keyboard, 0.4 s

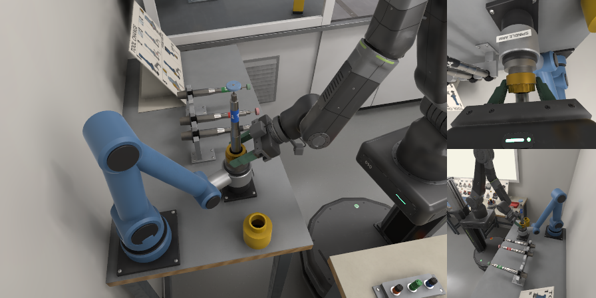R -4 601 521, -82 57 -1, 1 1 -100, 58. Camera 758, -4 75 67, 100 6 0

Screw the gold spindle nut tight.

> w1 e22 x10
